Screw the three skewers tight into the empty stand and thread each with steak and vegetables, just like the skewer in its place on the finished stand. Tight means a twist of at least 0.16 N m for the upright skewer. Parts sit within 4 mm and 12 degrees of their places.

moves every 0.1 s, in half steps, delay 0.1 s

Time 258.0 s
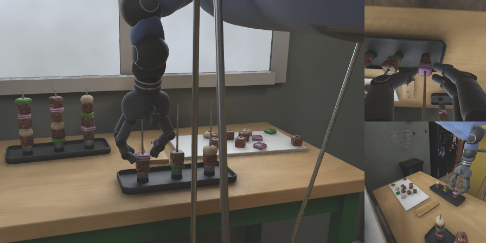C515 R477581480490594531405500470037t500469676i515529678m485529678e558442511

R499494496t500498500i500502500
R499480496t500499500
R500462498498500500500
R494442513489500496500
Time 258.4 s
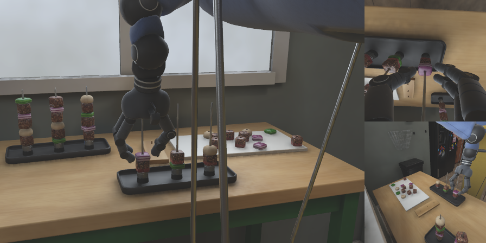C515 R477578479489594531405499470042t500467676i515532678m485532678e559439512

R489432539478500492500e543446522
R487444572463500487500e557454524
R490466598452498485500e554474518
R505488611466494490500e547490514
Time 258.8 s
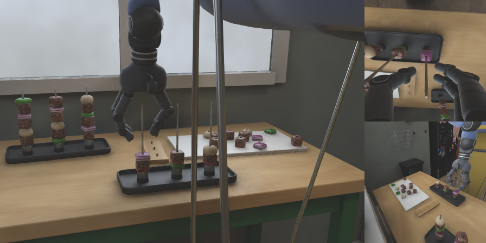C515 R476567490496599512405500470042t500467676i515532678m485532678e568430516

R521502614485492497500e541492511
R536510613496492501500
R542510616500492500500
R548512613502490500500
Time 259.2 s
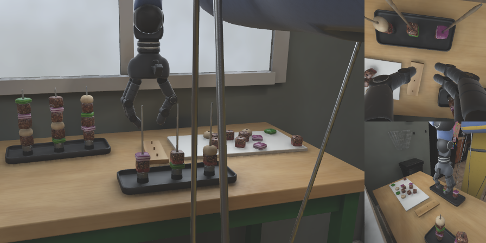C515 R482568515499600500407499464042t500467676i515532678m485532678e577429518

R549512609502490500500e529498505
R552514604502490502500e527496505
R557514599502492502500
R568516593502492500500
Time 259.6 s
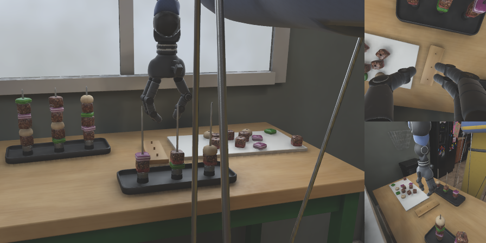C515 R493572539499600500410499457042t500467676i515532678m485532678e585428519

R578514589502490500500
R583514582500490500500e539504503
R586512578502492500500e537504503
R581514572502492500500e535508500
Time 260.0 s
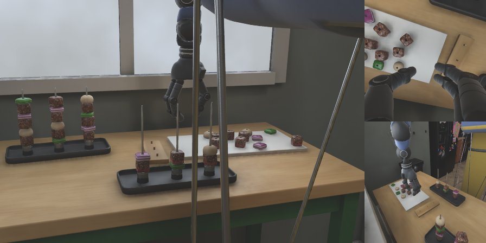C515 R510576559499600499413499451042t500467676i515532678m485532678e594428520

R571516564502492500500e522514500
R546526540e507522497
R524532518502498500500
R511526504
